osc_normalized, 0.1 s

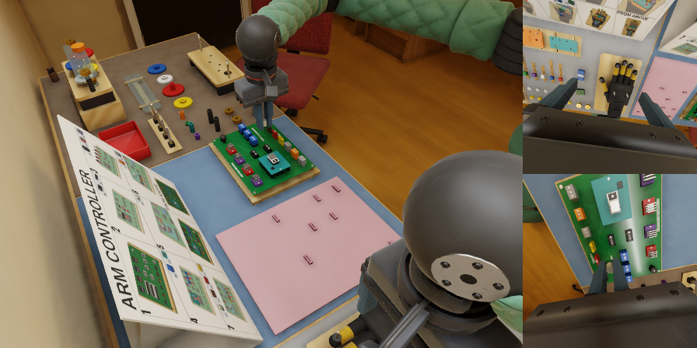R 667 -438 78, 0 0 -100, 100 2 0, 12. L 806 147 233, 0 0 -100, 0 -100 0, 110. Camera 975 213 628, -29 -65 -71, -89 46 -6

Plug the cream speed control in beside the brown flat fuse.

[-0.041, -0.096, -0.020, -0.004, 0.002, 0.011, 0.87, -0.003, 0.002, 0.002, 0.000, 0.000, 0.000, -1.00]
